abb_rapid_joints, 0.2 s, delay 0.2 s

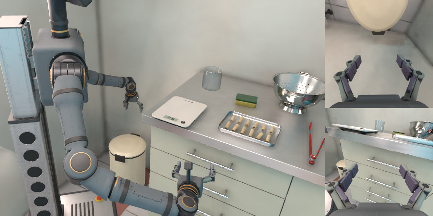R joints -4 55 67 147 -79 67, 482 -389 855, 49 87 -7, 87 -48 13, 106. L joints 0 37 67 26 -60 48, 423 541 572, 15 24 -96, -84 55 0, 94. Torso joints 628. Camera 123 -1144 1543, 25 84 -49, 96 -26 5
T_ROB_R: MoveAbsJ [-3.6,55.0,66.9,147.5,-79.3,66.5], vmax, fine, tool0;
T_ROB_R: g_MoveTo 106.0;
T_ROB_L: MoveAbsJ [0.2,36.9,67.3,26.2,-60.5,47.9], vmax, fine, tool0;
T_ROB_L: g_MoveTo 94.0;
Set_torso [627.6];

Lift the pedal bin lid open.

T_ROB_R: MoveAbsJ [-3.8,55.1,67.1,147.6,-79.1,66.5], vmax, fine, tool0;
T_ROB_L: MoveAbsJ [0.1,36.8,67.3,26.1,-60.5,48.0], vmax, fine, tool0;
Set_torso [586.3];
